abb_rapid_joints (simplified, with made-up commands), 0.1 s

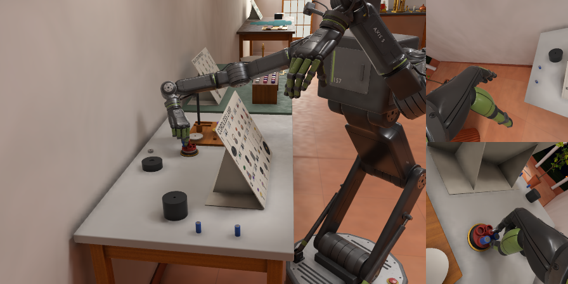R joints 59 46 -40 29 94 -93 -105, 509 -465 54, -1 2 -100, 19 98 2, 4, tips 15 32 125, 16 60 126, 6 44 67, -10 41 60, -22 40 54. L joints 87 30 -36 89 51 -115 33, 549 215 436, 0 0 -100, -100 0 0, 96, tips 15 12 123, 21 -106 124, 4 -106 125, -13 -107 122, -28 -104 102. Torso joints 423. Base. Camera 1270 868 708, -52 -76 -40, -82 57 -3
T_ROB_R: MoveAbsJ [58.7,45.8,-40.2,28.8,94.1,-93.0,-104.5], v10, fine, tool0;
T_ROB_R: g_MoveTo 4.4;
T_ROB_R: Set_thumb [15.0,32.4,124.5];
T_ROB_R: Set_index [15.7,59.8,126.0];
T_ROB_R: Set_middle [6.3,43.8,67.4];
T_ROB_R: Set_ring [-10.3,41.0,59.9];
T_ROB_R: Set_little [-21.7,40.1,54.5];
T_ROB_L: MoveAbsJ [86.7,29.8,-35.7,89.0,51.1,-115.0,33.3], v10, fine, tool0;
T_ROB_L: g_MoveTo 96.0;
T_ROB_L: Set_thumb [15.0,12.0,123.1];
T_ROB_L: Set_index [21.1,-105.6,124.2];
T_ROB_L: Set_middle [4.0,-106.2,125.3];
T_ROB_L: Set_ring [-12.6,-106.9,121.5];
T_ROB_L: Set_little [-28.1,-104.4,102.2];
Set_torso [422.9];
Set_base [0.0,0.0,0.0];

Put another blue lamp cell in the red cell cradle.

T_ROB_R: g_MoveTo 7.4;
T_ROB_R: Set_thumb [15.0,29.4,124.5];
T_ROB_R: Set_index [14.7,62.8,126.0];
T_ROB_R: Set_middle [6.2,43.6,68.0];
T_ROB_R: Set_ring [-10.5,41.2,59.7];
T_ROB_R: Set_little [-21.3,40.1,54.4];
Set_base [0.0,-0.1,0.0];
